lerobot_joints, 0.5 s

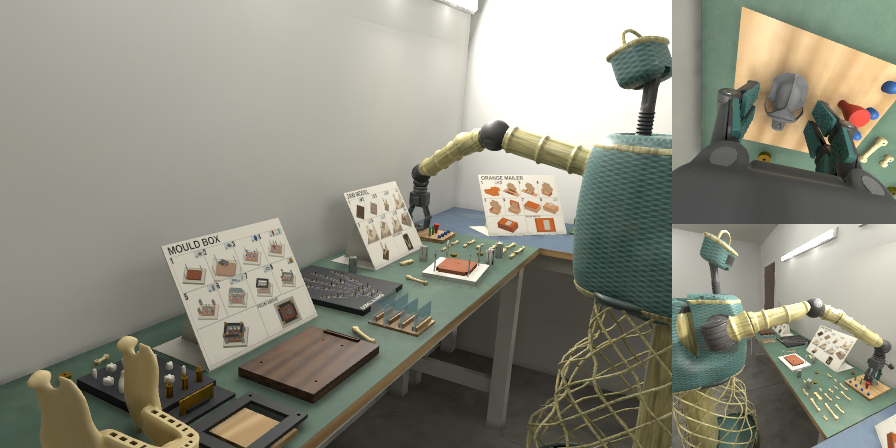R joints 107 -6 -34 56 40 -62 55, 970 -367 912, -1 1 -100, -99 -13 1, 70. Torso joints 682. Base. Camera -273 1917 1487, 58 -78 -22, -79 -61 4
{"j1.pos": 106.6, "j2.pos": -6.0, "j3.pos": -34.5, "j4.pos": 55.7, "j5.pos": 40.2, "j6.pos": -62.1, "j7.pos": 55.0, "grip.pos": 62, "t1.pos": 682.4, "forward.pos": 0.0, "left.pos": 0.0, "turn_left.pos": 0.0}

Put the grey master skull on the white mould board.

{"j1.pos": 105.7, "j2.pos": -5.8, "j3.pos": -34.1, "j4.pos": 55.5, "j5.pos": 40.2, "j6.pos": -61.2, "j7.pos": 55.0, "grip.pos": 62, "t1.pos": 682.4, "forward.pos": 0.1, "left.pos": 0.0, "turn_left.pos": 0.0}
